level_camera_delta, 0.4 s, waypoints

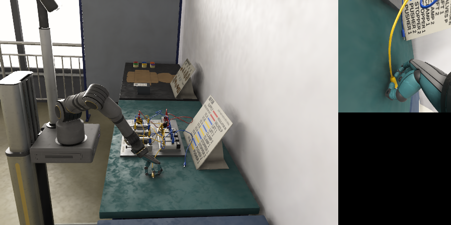R -31 832 1159, 5 87 -49, 99 0 12, 8, tips 14 25 90, 15 54 91, 5 37 63. Base. Camera 832, 2 39 92, 100 -6 0

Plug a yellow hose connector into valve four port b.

R499501500500500500495t500503500i500494500m500500500 B500500500
